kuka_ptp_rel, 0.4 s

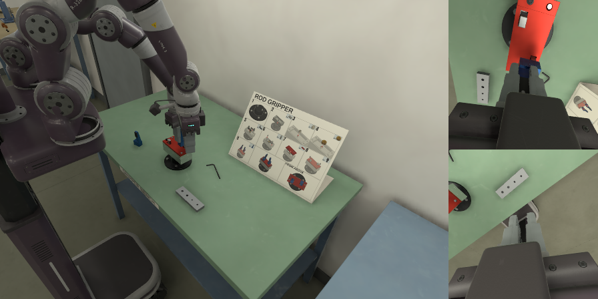R joints 31 6 34 115 1 25 -5, 312 -337 1086, 0 1 -100, -44 -90 -1, 13. L joints -40 52 30 62 0 36 133, 422 -116 947, -1 0 -100, 100 6 -1, 16. Torso joints 861. Base. Camera -69 -892 1602, 54 57 -62, 74 -67 3

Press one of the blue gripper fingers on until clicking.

R: PTP_REL {A1 -0.02, A2 0.40, A3 -0.10, A4 -0.43, A5 -0.02, A6 0.23, A7 0.04}
L: PTP_REL {A1 0.04, A2 2.03, A3 -0.25, A4 -1.35, A5 0.04, A6 -0.33, A7 -0.08}
L: GRIP(0.5)
